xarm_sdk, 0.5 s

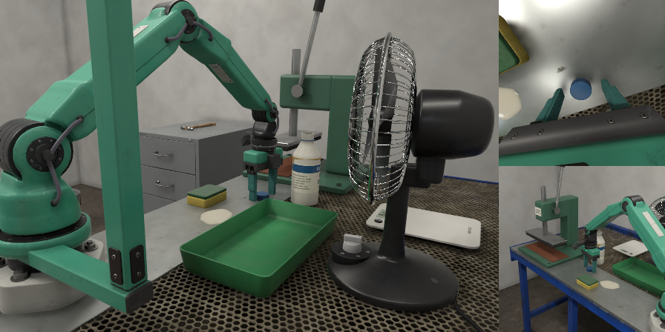R 551 -81 717, 0 0 -100, 99 -17 0, 70. Camera -295 -558 1035, 83 51 -24, 53 -85 1
arm.set_servo_cartesian([551.5, -81.0, 716.8, -179.8, 0.0, 80.2])
arm.set_gripper_position(541)

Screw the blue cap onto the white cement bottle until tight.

arm.set_servo_cartesian([551.5, -81.0, 716.9, -179.8, 0.0, 80.2])
arm.set_gripper_position(120)
